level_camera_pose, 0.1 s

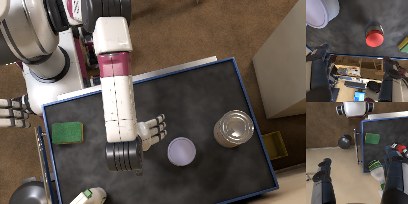R -383 766 138, 0 100 0, 97 0 26, 126, tips 0 -75 145, 23 74 147, 0 74 147, -23 74 147. L -44 914 150, 7 92 39, -99 12 -10, 126, tips 0 76 145, 23 -74 147, 0 -74 147, -23 -74 147. Camera 2023, 0 97 24, 100 0 0
R404692284500600500597500526126t500500500i500500500m500500500r500500500 L489729288507592539401512490126t500500500i500500500m500500500r500500500

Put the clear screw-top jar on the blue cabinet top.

R404692284500600500597500525126 L485726283503597526402507482126
